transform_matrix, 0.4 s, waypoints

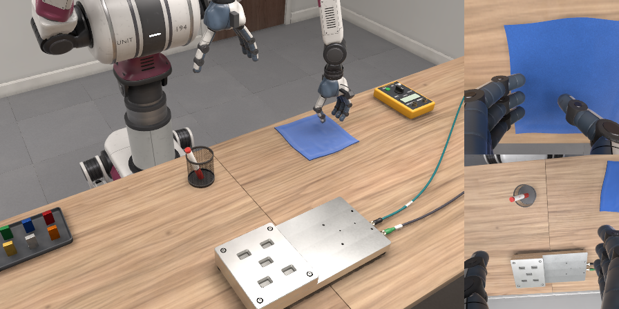R 453 80 410, 0 0 -100, 0 100 0, 126, tips 0 -75 145, 23 74 147, 0 74 147, -23 74 147. L 411 504 71, 7 3 -100, -12 -99 -4, 39, tips 0 29 145, 23 -28 147, 0 -28 147, -23 -28 147. Camera 1339 -414 920, -68 39 -62, 51 86 -1
right matrix: -1.000 0.000 0.001 0.453 0.000 1.000 0.000 0.080 -0.001 0.000 -1.000 0.410; gripper: 0.126; thumb: 0.000 -0.075 0.145; index: 0.023 0.074 0.147; middle: 0.000 0.074 0.147; ring: -0.023 0.074 0.147
left matrix: 0.990 -0.120 0.071 0.411 -0.122 -0.992 0.030 0.504 0.066 -0.038 -0.997 0.071; gripper: 0.039; thumb: 0.000 0.029 0.145; index: 0.023 -0.028 0.147; middle: 0.000 -0.028 0.147; ring: -0.023 -0.028 0.147

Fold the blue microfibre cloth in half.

right matrix: -1.000 0.000 0.000 0.453 0.000 1.000 0.000 0.080 0.000 0.000 -1.000 0.410
left matrix: 1.000 -0.030 0.000 0.402 -0.030 -0.998 0.055 0.530 -0.002 -0.055 -0.998 0.035; gripper: 0.040; ring: -0.023 -0.027 0.147
